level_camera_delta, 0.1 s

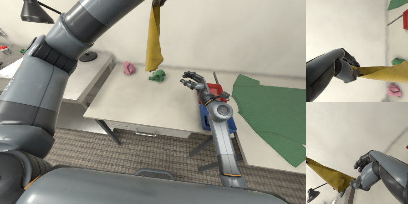R 158 331 408, -90 -13 42, 42 0 91, 34, tips 17 21 124, 26 72 125, 6 72 125, -13 40 67. L 11 73 503, -36 74 57, -74 14 -66, 0, tips 17 -47 120, 24 -56 125, 6 -56 124, -13 -51 121. Base. Head 6 52. Camera 1416, 0 79 62, 100 0 0

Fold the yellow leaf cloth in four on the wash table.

R500500500500500500501t500500500i500500500m500500500r500500500 L500500500t505475485i498520491m500510496r500500500 E499500
